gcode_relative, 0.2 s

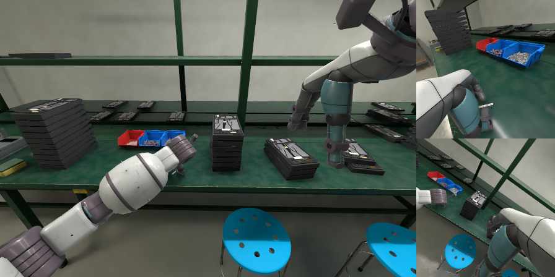R 568 -197 355, 0 0 -100, 100 0 0, 119, tips 21 -13 152, 30 130 154, 6 130 155. L 888 171 -1, 31 -16 -94, -37 -93 3, 8, tips 24 -38 133, 26 -78 135, 8 -54 93. Camera 269 2 507, 88 2 -47, 2 -100 0

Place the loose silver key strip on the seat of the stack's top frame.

T2 G91 G1 X0.0 Y0.0 Z0.0 A0.0 B0.0 C0.0 S7.9
T2 M100 (thumb) 0.1 -1.5 0.0
T2 M100 (index) 0.0 1.1 0.0
